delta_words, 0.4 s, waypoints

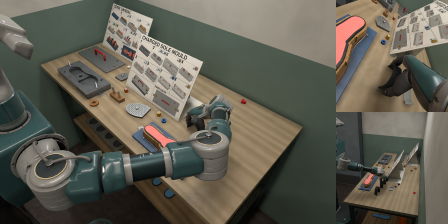R 120 743 706, 0 100 0, -54 0 84, 77, tips 15 2 125, 24 94 126, 7 94 125, -10 40 63, -21 39 57. Base. Camera 772, 0 68 74, 100 1 0

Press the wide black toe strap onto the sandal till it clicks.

R right 1 up 11 tipaway 0 close 14t502535497i499483501m500480498r500500496l500500497 B500500500
